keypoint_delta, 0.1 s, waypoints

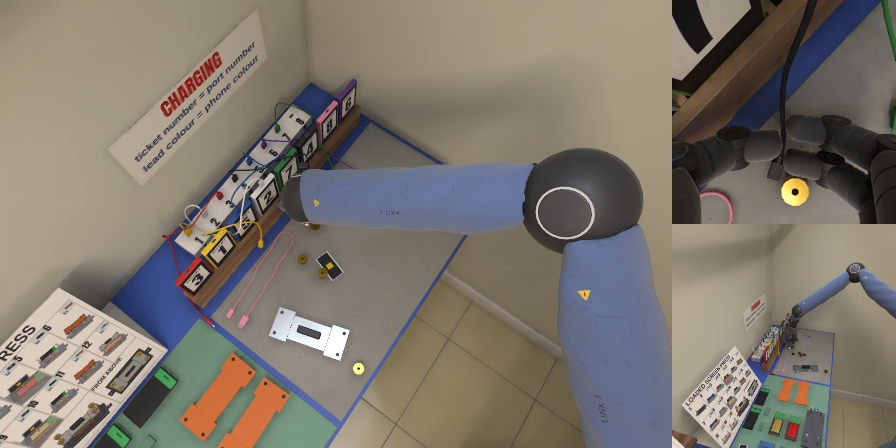R -60 1035 441, -3 95 31, 100 1 7, 1, tips 0 -13 159, 15 10 160, -15 11 160. Base. Camera 1880, 1 94 35, 100 -1 0

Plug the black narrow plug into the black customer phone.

R500500500505500500496500500t500504500i500493500m500494500 B500500500
